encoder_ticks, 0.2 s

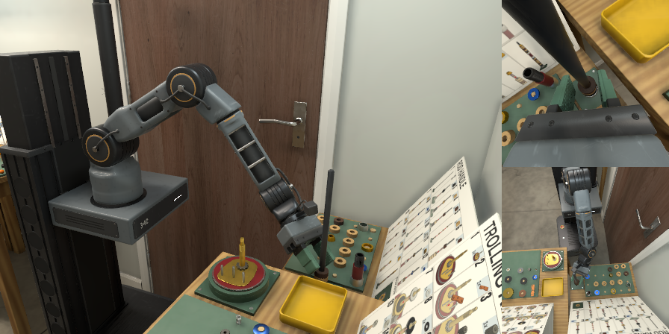R joints -2 50 96 -117 33 -37, 672 -67 77, 70 -45 -56, -55 -84 0, 40. Torso joints 430. Base. Camera 761 -742 567, -33 87 -37, 93 36 1
2023,2616,3139,714,2420,1629,40,430,0,0,2048

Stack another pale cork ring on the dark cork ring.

1991,2599,3180,698,2437,1660,44,430,0,0,2048
